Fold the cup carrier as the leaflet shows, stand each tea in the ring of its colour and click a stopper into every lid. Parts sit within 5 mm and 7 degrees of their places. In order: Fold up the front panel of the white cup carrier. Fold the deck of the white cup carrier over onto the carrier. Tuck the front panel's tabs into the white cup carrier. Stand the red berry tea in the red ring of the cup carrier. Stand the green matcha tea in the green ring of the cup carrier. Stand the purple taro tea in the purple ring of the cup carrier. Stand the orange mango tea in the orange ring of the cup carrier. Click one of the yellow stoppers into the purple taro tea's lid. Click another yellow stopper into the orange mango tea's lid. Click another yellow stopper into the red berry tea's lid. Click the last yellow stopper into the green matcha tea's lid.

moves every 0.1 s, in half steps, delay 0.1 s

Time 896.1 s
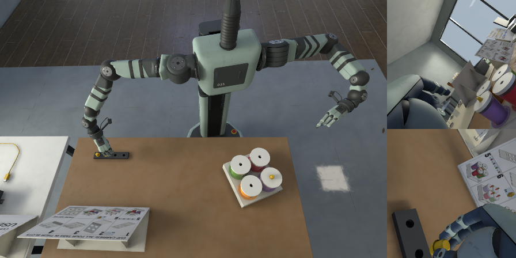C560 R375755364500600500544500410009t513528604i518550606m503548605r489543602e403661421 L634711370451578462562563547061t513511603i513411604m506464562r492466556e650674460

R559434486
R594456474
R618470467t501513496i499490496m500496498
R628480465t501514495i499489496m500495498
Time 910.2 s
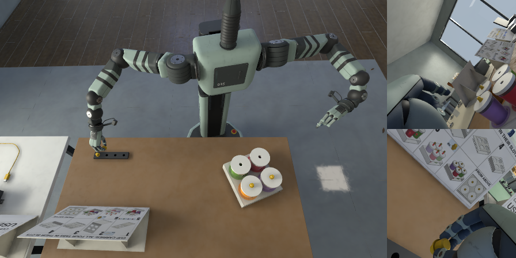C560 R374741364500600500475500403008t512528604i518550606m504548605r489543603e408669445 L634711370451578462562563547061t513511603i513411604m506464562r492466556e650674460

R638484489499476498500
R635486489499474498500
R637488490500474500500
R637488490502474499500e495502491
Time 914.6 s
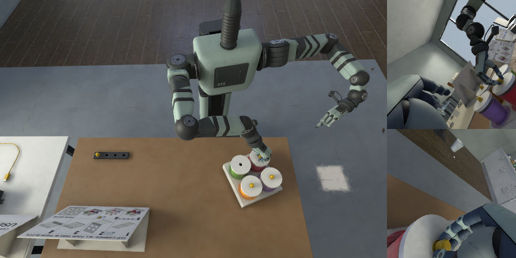C560 R569735345501600499583499444008t512527604i518548605m504546604r489543603e486661343 L634711370450578462562563547061t513511603i513411604m506464562r492466556e650674460

R498494504
R498490504
R498490504
Rt503515495
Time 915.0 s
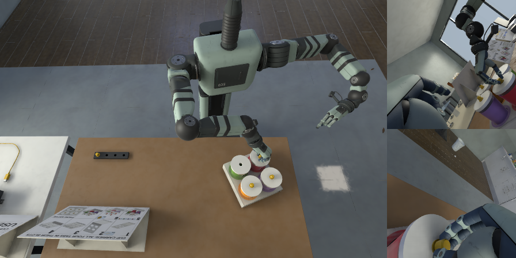C560 R569734345500600500583500444008t513528604i518549605m504547605r489543603e486660343 L635711370450578462562563547061t513511603i513411604m506464562r492466556e650674460

Rt502517494i499487495m500496498
hold
R498494501
R498494501
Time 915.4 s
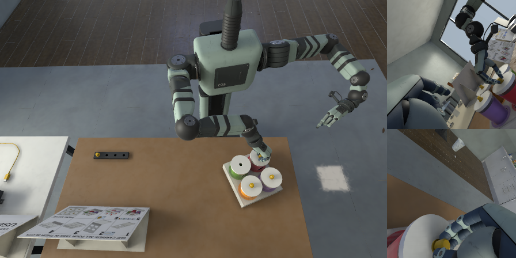C560 R569734345500600500583500444008t513528604i518550605m503547605r489543603e486660343 L634711370450578462562563547061t513511603i513411604m506464562r492466556e650674460

hold
R497498502t504527488i498481492m500493497
R497502502t504529486i498480491m500492496
R497504502t502513496i497491497m500497499
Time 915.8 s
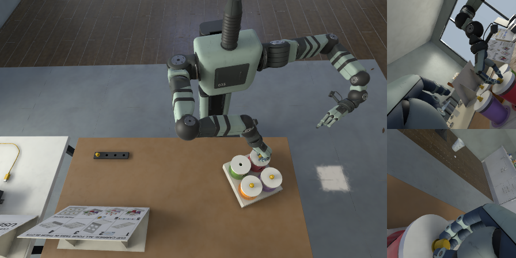C560 R569734345500600500583500444008t513528604i518550605m503547605r489543603e486659343 L634711370450578462562563547061t513511603i513411604m506464562r492466556e650674460

R498504501t501497501i495501500m500502501
Rt502496501i497501500m500502501r500501500
R498500504t502496500i498501499m500503500
R497484502r500502500e502494499
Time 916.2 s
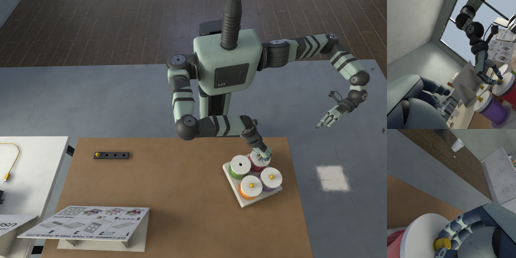C560 R569734345501600500583499444008t511528604i520551606m503546605r489543603e486660343 L634711370450578462562563547061t513511603i513411604m506464562r492466556e650674460

R497464502t501498500i499502500m501504500r500503500e500482500
R479452503500504500500t501495500i499505500m501507500r500507500e488470500
R453452507500512500500t500492500i499508500m501510500r500509500e469468500
R412468509500520500500t500490500i499510500m500512500r500517500e441474498
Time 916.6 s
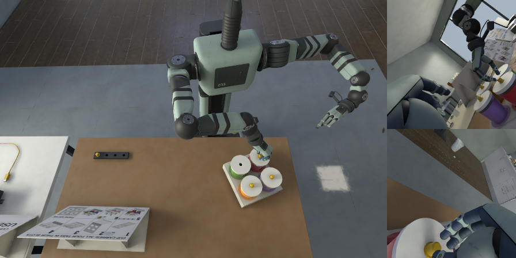C560 R568729345500600500582500443015t513525604i518553605m503551605r489546602e485656344 L635711370450578462562563547061t513511603i513411604m506464562r492466556e650674460

R372490512500524500500t500489500i500511500m500512500r500518500e414480500
R352504514500528500500i500509500m500509500e403490505
R354508513500530500500e402494512
R368510493501530502500e397502520
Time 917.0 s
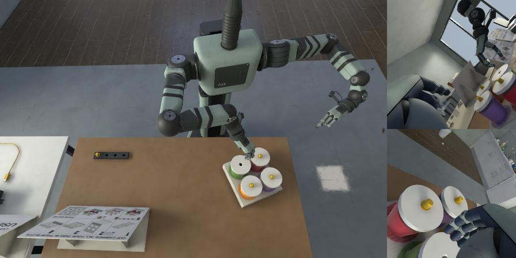C560 R545725348501600500572499430040t513513604i518565605m503565605r489565603e468652344 L634711370450578462562563547061t513511603i513411604m506464562r492466556e650674460

R382508463501528502500r500501500e388510530
R384508446501528502500e373522546
R368510444500528500500
R345510456500528500500
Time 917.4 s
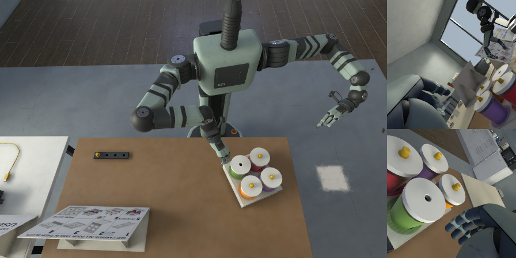C560 R519727342500600500555500417044t513511604i518568605m503567605r489568602e444654351 L635711370450578462562563547061t513511603i513411604m506464562r492466556e650674460

R325510470500530500500
R317508491500530500500
R318508512500528500500
R322508535499528498500
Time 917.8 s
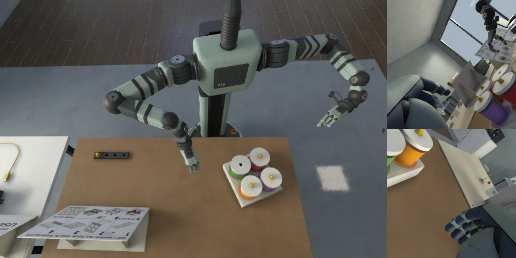C560 R484729335500600500537500407044t513511604i518568605m503567605r489568602e413660379 L634711370450578462562563547061t513511603i513411604m506464562r492466556e650674460

R331508553499528498500e455532712
R348510570500528500500e488524697
R368510575501530502500e512520670
R390510573500530500500e528516647
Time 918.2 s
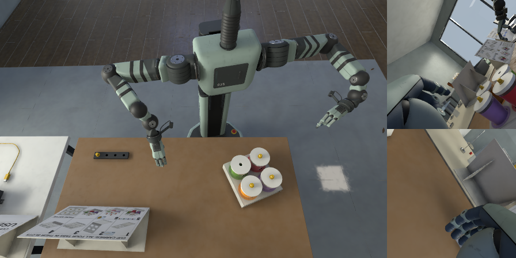C560 R449731345500600500518500402044t513511604i518568605m503567605r489568602e403667422 L634711370450578462562563547061t513511603i513411604m506464562r492466556e650674460

R406510568500530500500e535510624
R399510554500530500500
R379508531500528500500
R365510516500528500500
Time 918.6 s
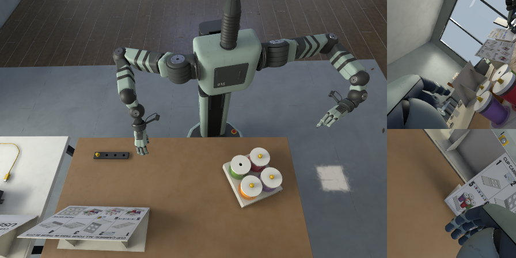C560 R428733359500600500496500400044t513511604i518568605m503567605r489568602e410670448 L634711370450578462562563547061t513511603i513411604m506464562r492466556e650674460

R357510511500530500500
R357510511500530500500
R360510512500530500500e494504487
R363508513501528502500e490504480
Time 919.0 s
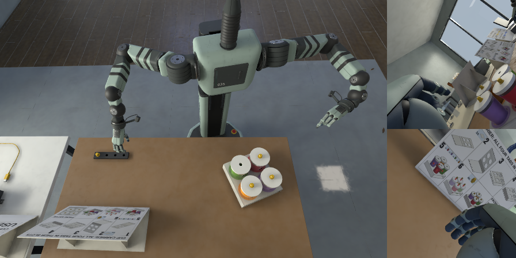C560 R399735363500600500475500403044t513511604i518568605m503567605r489568602e412669452 L634711370450578462562563547061t513511603i513411604m506464562r492466556e650674460

R363508513501528502500e485504467
R361514514501530502500
R365522511500530500500
R385534511500524500500
